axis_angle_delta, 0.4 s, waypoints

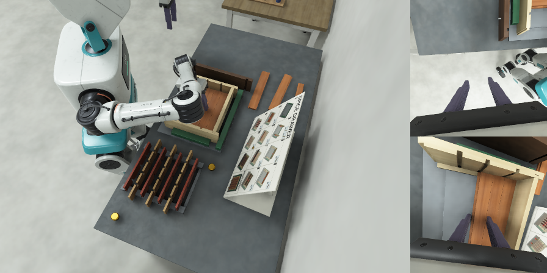R 421 -36 40, 23 -13 -96, 84 -48 27, 47. L 341 401 186, 0 0 -100, -42 -91 0, 56. Base. Camera 326 -767 1021, 8 50 -86, 99 -15 0

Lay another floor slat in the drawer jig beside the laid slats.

right position: 0.2 -0.1 0.0; gripper: 4.7
left position: 0.0 0.0 0.0
base: 0.0 0.0 0.0
